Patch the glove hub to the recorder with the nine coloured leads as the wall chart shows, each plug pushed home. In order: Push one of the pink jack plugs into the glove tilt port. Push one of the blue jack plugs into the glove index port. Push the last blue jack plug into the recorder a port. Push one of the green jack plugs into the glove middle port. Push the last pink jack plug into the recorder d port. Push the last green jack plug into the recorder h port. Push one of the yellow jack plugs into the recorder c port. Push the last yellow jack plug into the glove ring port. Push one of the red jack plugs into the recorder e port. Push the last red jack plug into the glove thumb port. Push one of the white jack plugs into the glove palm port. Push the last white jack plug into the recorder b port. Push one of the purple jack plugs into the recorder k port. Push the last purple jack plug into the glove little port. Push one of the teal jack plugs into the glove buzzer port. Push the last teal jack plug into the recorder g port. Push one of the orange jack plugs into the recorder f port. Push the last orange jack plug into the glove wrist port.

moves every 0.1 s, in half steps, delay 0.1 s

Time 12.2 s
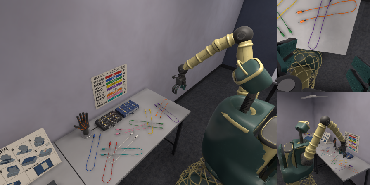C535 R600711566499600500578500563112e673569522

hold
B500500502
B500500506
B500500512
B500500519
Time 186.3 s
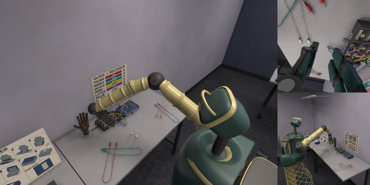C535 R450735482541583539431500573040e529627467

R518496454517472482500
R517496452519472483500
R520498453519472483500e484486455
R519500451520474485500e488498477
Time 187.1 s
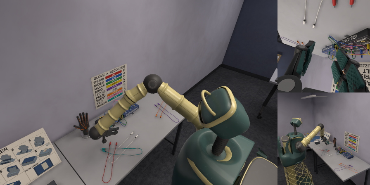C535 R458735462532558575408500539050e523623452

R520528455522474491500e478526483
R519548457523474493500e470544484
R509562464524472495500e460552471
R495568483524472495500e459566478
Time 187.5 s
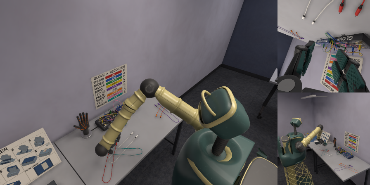C535 R461744453518542589402500519050e517631447

R482574499522476495500e462584498
R474578515514482498500e473596524
R473574524509490501500e479588524
R478566524e482570509
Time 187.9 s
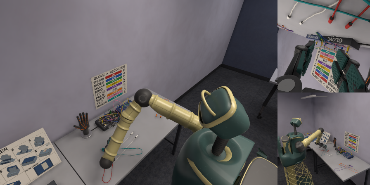C535 R456761456506530595400500506050e510650449

R483550516500498500500e487546501
R492534508e494528500
R499518503
R501506502
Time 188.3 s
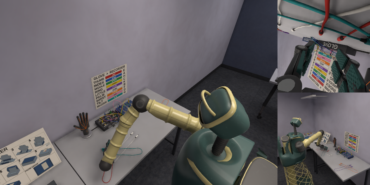C535 R454769457505530595400501505050e508658449

hold
hold
R508508510500502500492
R516518517500504500500
R519522520500504500500
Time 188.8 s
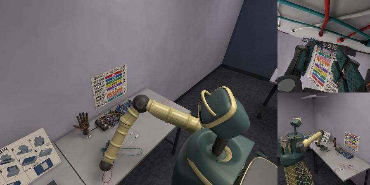C535 R455771459506530595400500506042e508659450

R519520520500504500500e503518518
R515520520
R509520518
R505516511
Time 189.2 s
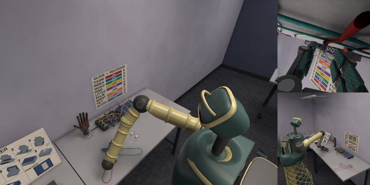C535 R459775464508530595400500509042e509662453

R501510502
hold
hold
hold
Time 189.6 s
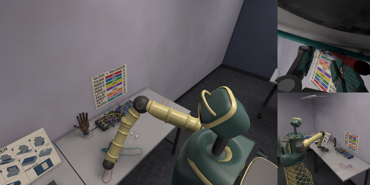C535 R459777464508530595400500509042e509663453

R500504500
R500504500499500498460
R500504500499500498460
R500504500497500499460
